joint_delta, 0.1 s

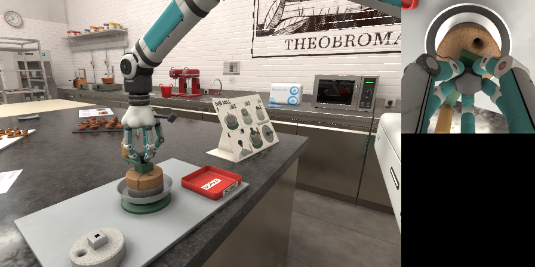R joints 0 52 73 0 55 -52, 718 -3 166, 0 0 -100, 62 78 0, 30, tips 0 -22 146, 22 -6 147, 13 20 148, -14 19 148, -22 -7 148. Torso joints 867. Camera 229 457 411, 51 -82 -27, -85 -53 -1

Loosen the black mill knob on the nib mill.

R499503495499504277485t500515492i487503493m492488493r509488493l514505493
